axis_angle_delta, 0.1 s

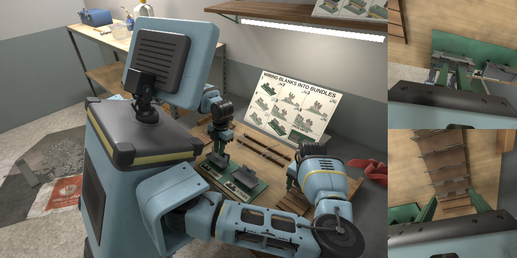R 497 -311 62, 0 0 -100, 12 -99 0, 77. L 385 26 105, -12 -1 -99, 11 -99 0, 19. Base. Camera -71 -578 800, 39 70 -60, 83 -55 -10

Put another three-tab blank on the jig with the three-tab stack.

right position: 0.0 0.0 0.0
left position: 0.0 0.0 0.0; rotation: 0.90 0.41 -0.16 0.1; gripper: 0.0
